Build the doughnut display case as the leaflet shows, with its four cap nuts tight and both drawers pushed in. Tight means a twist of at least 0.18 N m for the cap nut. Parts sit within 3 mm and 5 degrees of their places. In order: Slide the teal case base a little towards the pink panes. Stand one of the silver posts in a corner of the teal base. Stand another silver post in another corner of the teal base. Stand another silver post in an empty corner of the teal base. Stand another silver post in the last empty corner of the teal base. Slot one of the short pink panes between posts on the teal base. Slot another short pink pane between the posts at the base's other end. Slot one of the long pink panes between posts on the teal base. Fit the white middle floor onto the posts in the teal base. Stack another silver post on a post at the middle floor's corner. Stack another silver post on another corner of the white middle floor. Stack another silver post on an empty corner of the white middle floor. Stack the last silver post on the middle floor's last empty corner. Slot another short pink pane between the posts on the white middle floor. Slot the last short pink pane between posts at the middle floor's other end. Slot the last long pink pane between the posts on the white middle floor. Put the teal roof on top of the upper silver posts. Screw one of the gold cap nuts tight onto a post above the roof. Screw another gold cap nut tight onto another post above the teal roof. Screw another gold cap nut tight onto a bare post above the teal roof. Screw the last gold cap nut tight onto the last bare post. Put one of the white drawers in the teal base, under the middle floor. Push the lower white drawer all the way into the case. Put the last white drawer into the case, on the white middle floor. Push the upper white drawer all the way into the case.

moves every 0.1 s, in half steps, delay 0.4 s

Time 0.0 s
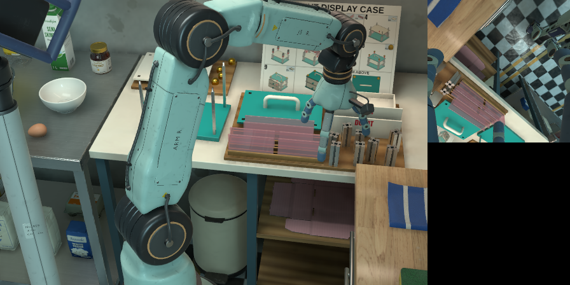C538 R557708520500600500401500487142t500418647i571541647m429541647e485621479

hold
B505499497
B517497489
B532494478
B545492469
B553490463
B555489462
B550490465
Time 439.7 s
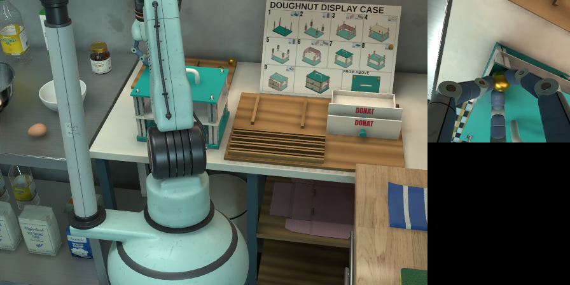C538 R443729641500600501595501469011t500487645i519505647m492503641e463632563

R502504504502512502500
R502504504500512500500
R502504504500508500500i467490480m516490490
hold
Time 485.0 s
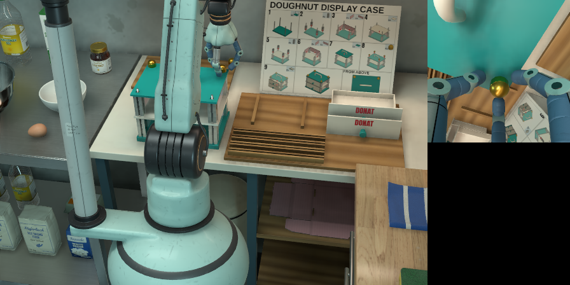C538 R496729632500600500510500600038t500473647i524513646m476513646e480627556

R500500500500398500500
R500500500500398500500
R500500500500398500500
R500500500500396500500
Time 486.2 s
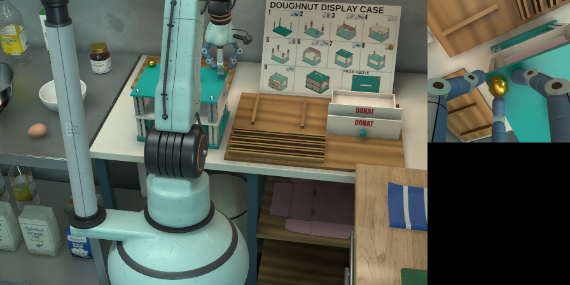C538 R496729632500600499420499440038t500473647i524513646m476513646e480628556

Rt500509497i490494496m510495496
Rt500512495i485491493m515492493
Rt500498501i502501502m498501502
Rt500494503i505503503
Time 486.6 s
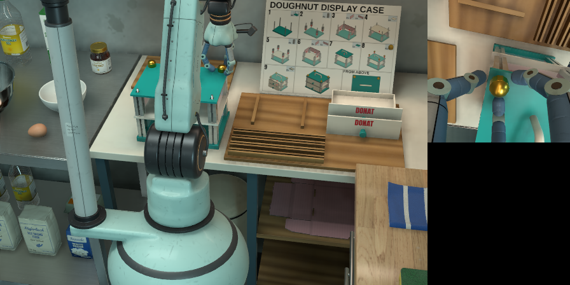C538 R496729632500600500454500411034t500475646i522513646m478513646e480627556

Rt500493503i506504503m493504504
Rt500503501i498499501m502499501
Rt500506500
Rt500507499i496497500m504497500
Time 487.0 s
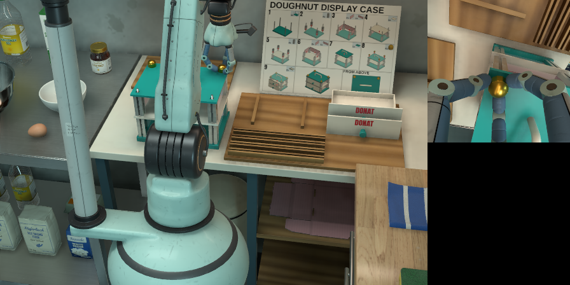C538 R496729632500600500455500411028t500477646i519511646m481511646e480627556

Rt500506500i495497500m504497500
Rt500501500i495497500m504497500
Rt500502499i498499499m501499499
Rt500507496i493496496m507496496
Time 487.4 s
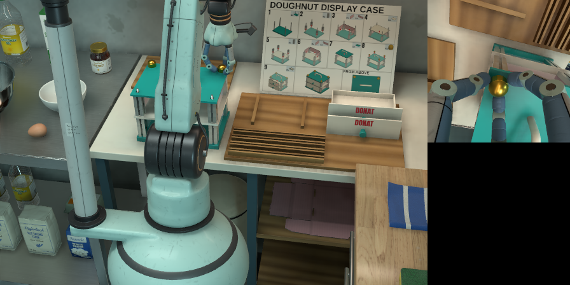C538 R496729632500600500455500411024t500480647i518510647m483510647e480627556

Rt500512494i487493492m513493492
R500502502500502500500t500514493i484491491m516491491
R500502502500518500500
R500500500500540500500t500511495i487491493m513491493
R500500500500564500500i488492493
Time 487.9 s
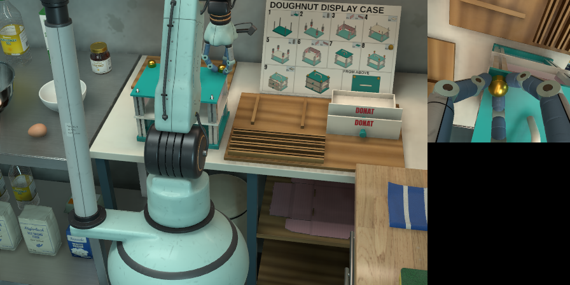C538 R496729632500600499455500411020t500482647i516509646m485509646e480627556

R500500502500580500500m510491493
R500500502500590500500
R500500502500592500500i488492493m510490493
R500500502500590500500t500511495
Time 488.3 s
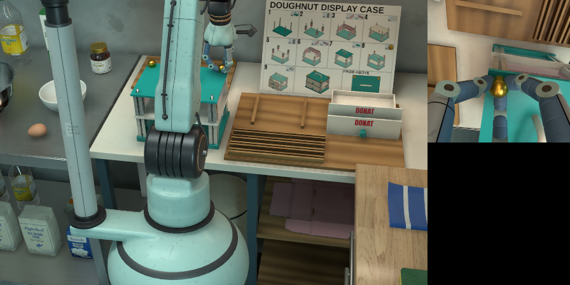C538 R496730632500600499438499422012t500485645i512508645m490509644e480628556

R500500502500590500500
R500502500500592500500
R500502500500592500500
R500502502500590500500
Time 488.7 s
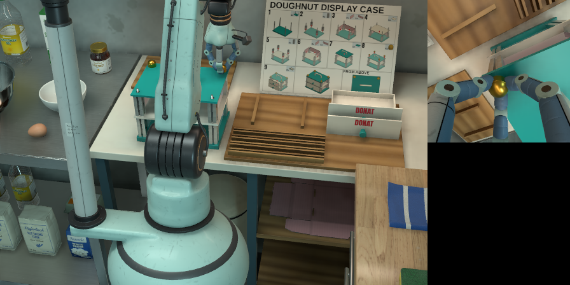C538 R496729632500600500403500476012t500485645i512508645m490510644e480628556

R500502502500590500500
R500502502500592500500
R500502502500592500500
R500502502500592500500
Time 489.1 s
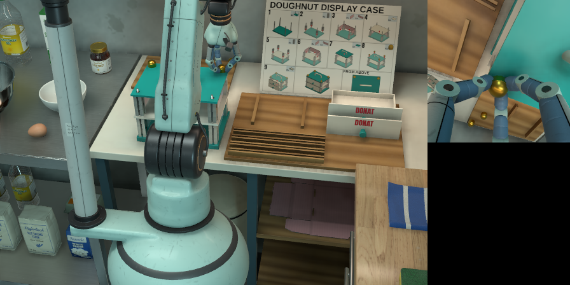C538 R496729632500600500410500543012t500485645i511509644m490509644e480627556

R500502500500592500500
R500502500500590500500
R500502500500590500500
R500502502500590500500
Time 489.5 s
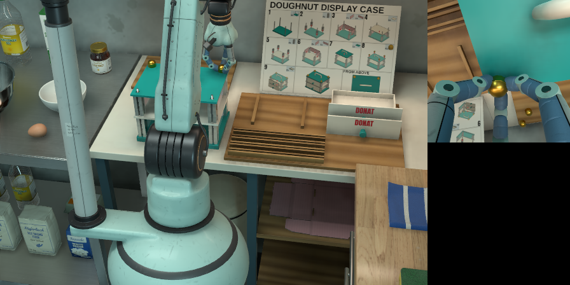C538 R496729632500600500456500590013t500484645i511509644m490509644e480628556

R500502502502592500500
R500502500502592500500
R500502500500592500500i489491493
R500502500500590500500
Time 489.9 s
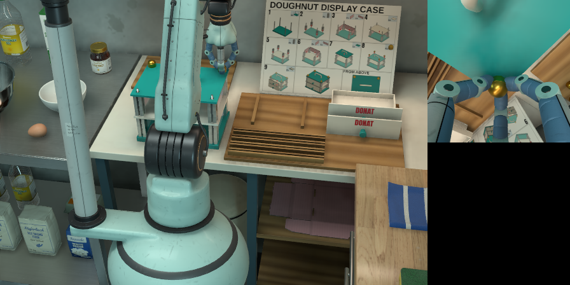C538 R496730632500600500522500598012t500485645i511509644m490509644e480628557

R500502500502590500500m511490493
R500502500502592500500
R500502500500592500500
R500502502500592500500
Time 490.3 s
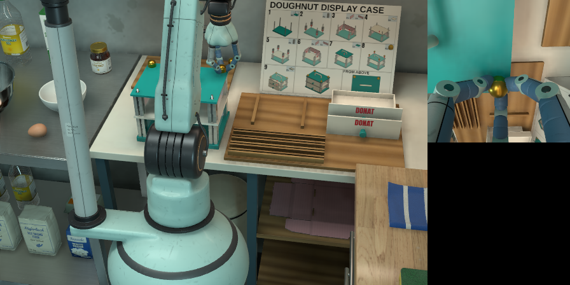C538 R497729632500600500579500562013t500485645i511509644m490510645e480628556

R500502500500590500500t500501500i500498500m499496500
R500502500500590500500t500505498i494494497m505493497
R500504500500592500500t500510495i488491493m511490493
R498504500500590500500t500511495m513490492
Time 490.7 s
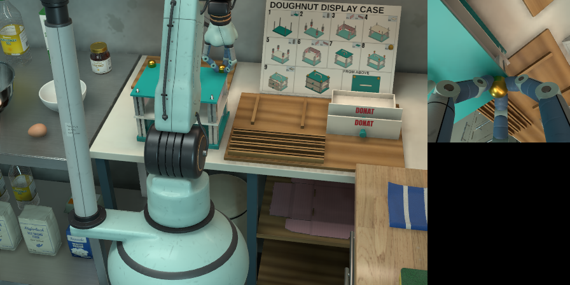C538 R497730632500600500600500498013t500485645i511509644m490510645e480627556

R498504500500590500500
R498504500500592500500
R498502500500586498500
R500502502500570498500
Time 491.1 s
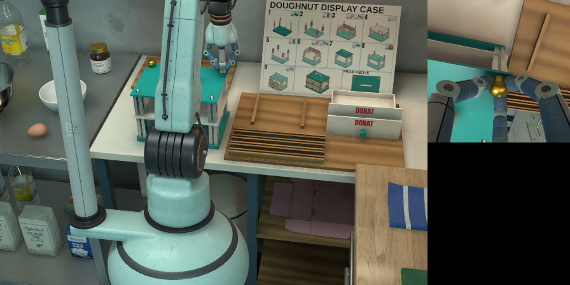C538 R497730632500600500577500436013t500485645i511509645m489509645e480627556

R500504502500552500500
R500504500500528500500
R500504500500510500500
hold
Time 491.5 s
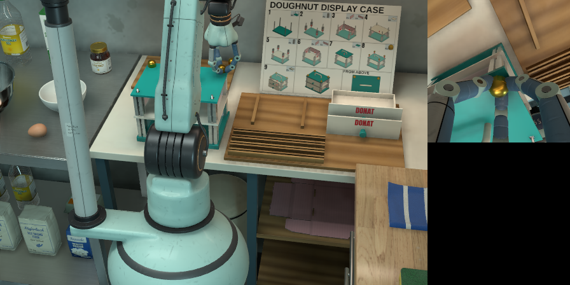C538 R496730632500600500523500403013t500485645i511509645m491510645e480627556

R500504502
hold
hold
R500502502t500508497i491492495m507492495
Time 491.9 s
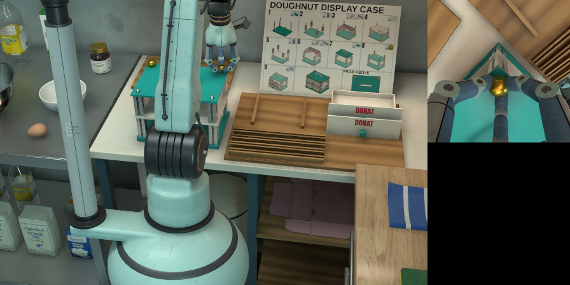C538 R496730632500600500505500400013t500485645i511509645m491510645e480627556

R500500502500496500500t500502499i498497499m501497499
R500498502500478500500t500494501i505502501m494502501
R500498502500456500500t500487501i512505501m487505501
R500498500500430500500t500486501i514505501m486505501
R500500500500408500500t500493501i509503501m491503501
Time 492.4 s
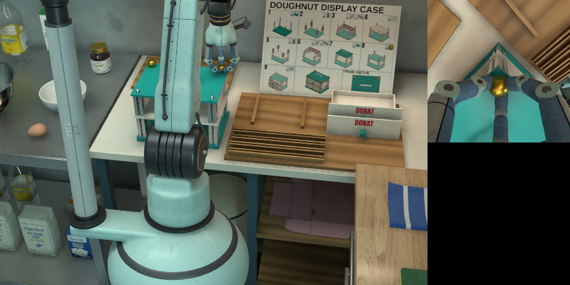C538 R496730632500600500505500400013t500485645i511510645m490510645e480627556

R500500500500400500500i503501501
R500500500500398500500t500501500
R500500500500396500500
R500500500500396500500
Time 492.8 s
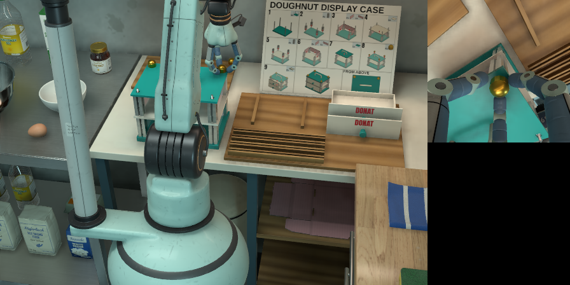C538 R496729632500600500544500410038t500472646i523514646m478514646e480627556

R500500500500398500500
R500500500500398500500
R500500500500398500500
R500500500500398500500
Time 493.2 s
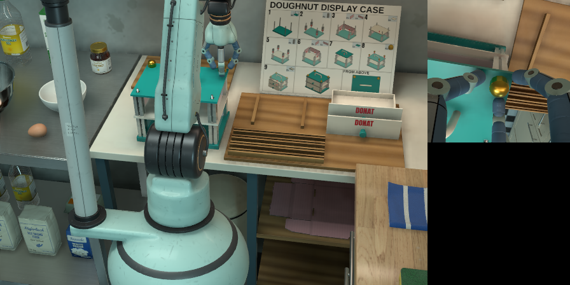C538 R496729632500600500594500466039t500472647i524514647m476514646e480627556

R500500500500398500500
R500500500500398500500
R500500500500398500500
R500500500500396500500
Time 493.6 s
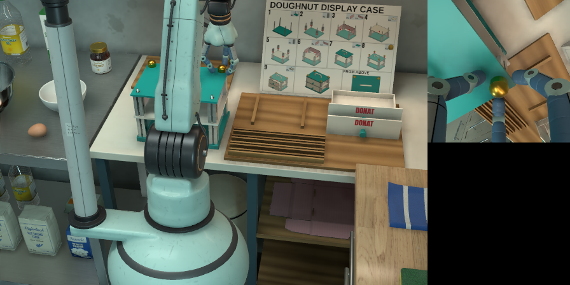C538 R496729632500600500591500541039t500472647i524514647m476514646e480627556

R500500500500396500500
R500500500500396500500
R502500500500396500500
R502500500500398500500
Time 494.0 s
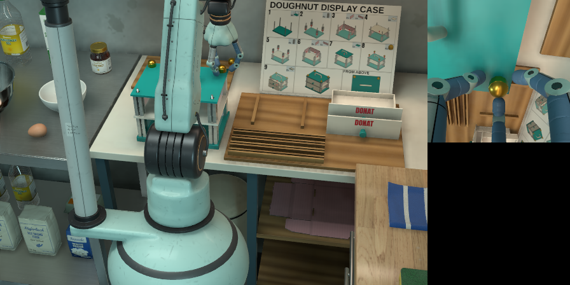C538 R496729632500600501538500593039t500472647i524515647m476514646e480627556

R500500500500398500500
R500500500500396498500
R500500500500398498500
R500500500500396500500
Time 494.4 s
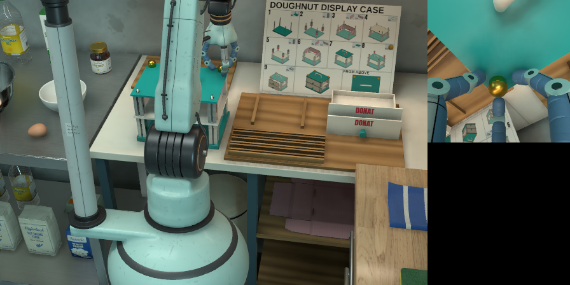C538 R496729632499600500463499593039t500472647i524514647m476514646e480627556

R500500500500398500500
R500500500500398500500
R500500500500396500500
R500502500500398500500
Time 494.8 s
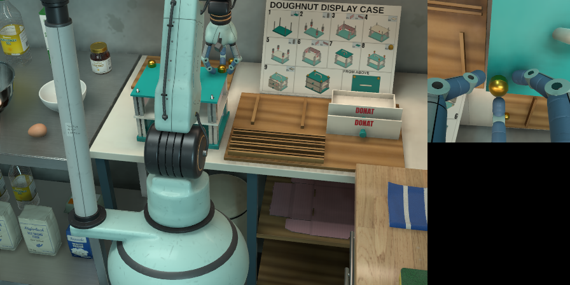C538 R496729632500600500409500541039t500472647i524514647m476514646e480627556

R500502500500398500500
R500502500500400500500i500499500
R500502500500420500500
R500504500500442500500t500503500i498498500m503498500
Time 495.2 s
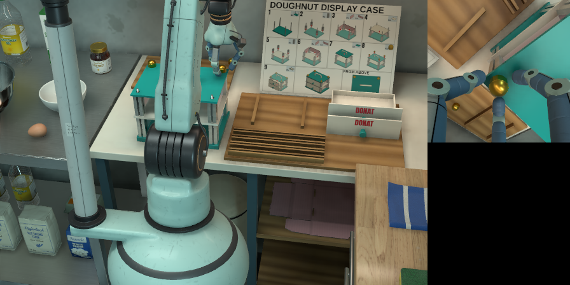C538 R496729632500600500406500466039t500472647i524514647m476514646e480627556

R500504502500468500500t500504499i495497498m504497499
R500506502t500508497i489493496m510494496
R500506500502498500500t500512495i484490493m515491493
Rt500511496i486492494m514492494
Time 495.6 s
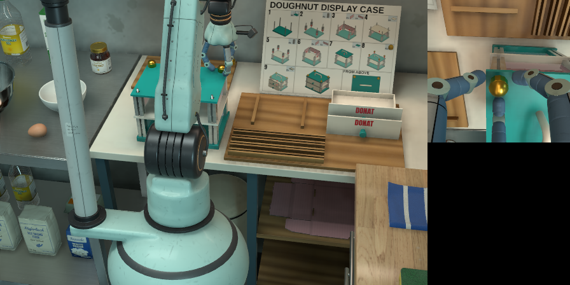C538 R496729632500600499446499416039t500472647i523514647m476514646e480628556

Rt500494503i507504503m494504504
R498500502t500491504i510506504m491506505
Ri510507504m490506504
Rt500504501i498499502m501499502
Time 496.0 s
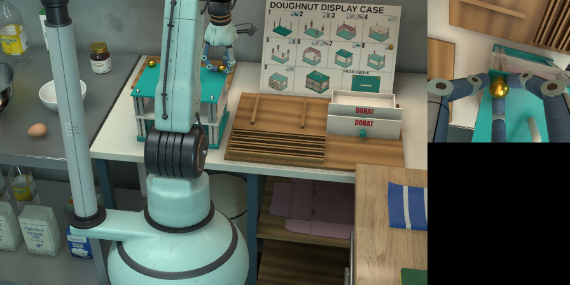C538 R496730632500600500455500411017t500482643i514508643m486508643e480628556

Rt500511500i491495501m508495501
Rt500505498i494497498m506496498
Rt500509496i487493494m513492494
Rt500514493i483490490m518490490
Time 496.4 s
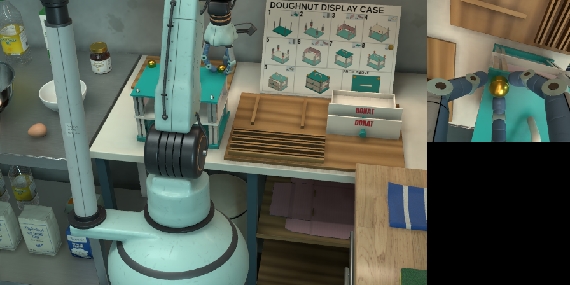C538 R496729632500600500455500411035t500474647i522513647m478513647e480627556

Rt500514495i484490492m517490492
R500502500500504500500m513490493
R500502502500520500500m512490493
R502504502500538500500
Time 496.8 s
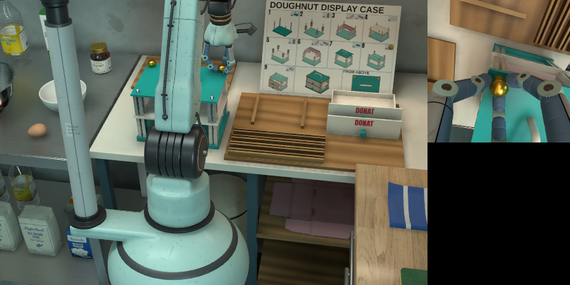C538 R496730632500600500455500411015t500484645i514508645m487508645e480627556

R502504502500562500500
R500504500498582500500
R500504502498592500500
R500504502500588500500
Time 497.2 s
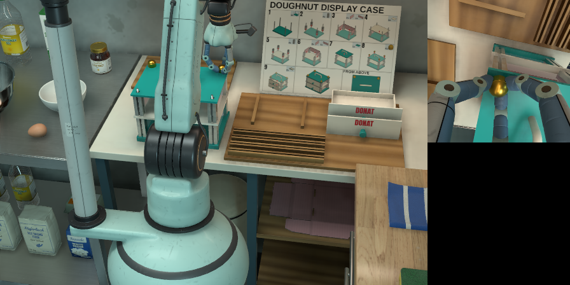C538 R496730632500600500446500416013t500485645i512509645m491510645e480627556

R500504500500566500500
R500504500500544500500
R500504500500532500500
R500504500500530500500
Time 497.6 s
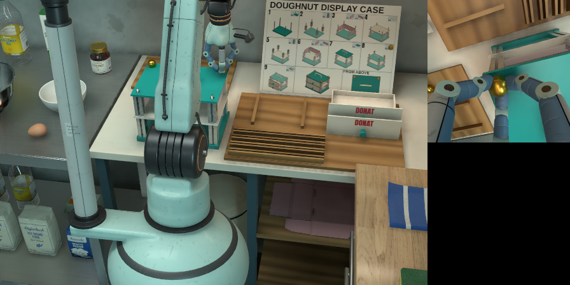C538 R496730632500600500408500460013t500485645i512509645m491510645e480628556

R500504500500530502500
R500504502500534502500
R502504502500556500500
R500504500500578500500
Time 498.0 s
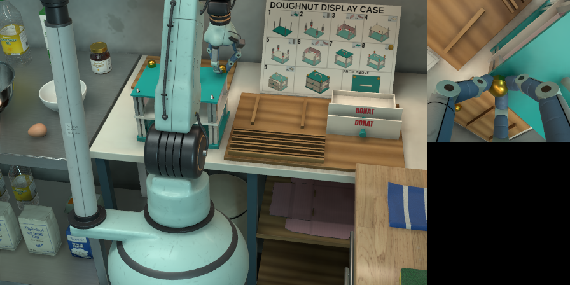C538 R496730632500600500400500492013t500485646i512509645m491510645e480627556

R500504500500588500500
R500504502500590500500
R500504502500590502500
R500504500500590502500
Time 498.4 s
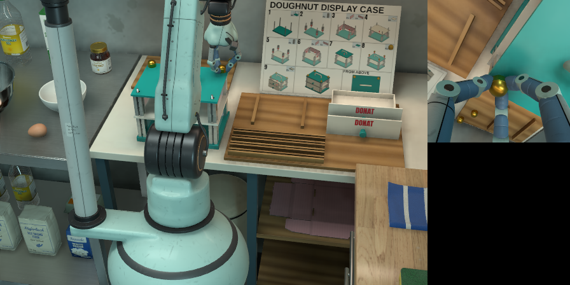C538 R496730632500600500404500527013t500485646i512509645m491510645e480627556

R500504500500592500500
R500504500500588500500
R500504500500566500500
R500500500500476500500
